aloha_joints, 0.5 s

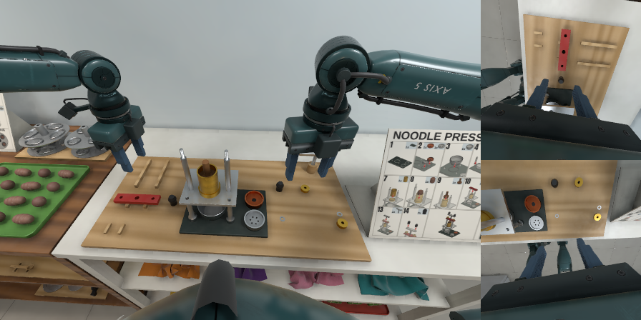R joints 98 47 -86 118 -80 97 -111, 383 -169 241, -1 -1 -100, 4 -100 0, 60. L joints 118 39 -124 94 109 -76 121, 496 222 206, 1 4 -100, 97 -26 0, 48. Torso joints 405. Base. Camera 112 -7 539, 73 -7 -68, -9 -100 0
[2.058, 0.673, -2.159, 1.639, 1.904, -1.319, 2.119, 0.44, 1.712, 0.828, -1.499, 2.063, -1.395, 1.688, -1.931, 0.55, 0.405, 0.000, 0.000, 0.000]

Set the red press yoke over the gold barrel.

[1.798, 0.770, -2.153, 1.528, 1.771, -1.163, 2.094, 0.44, 1.710, 0.828, -1.500, 2.064, -1.397, 1.687, -1.931, 0.55, 0.406, 0.000, 0.000, 0.000]
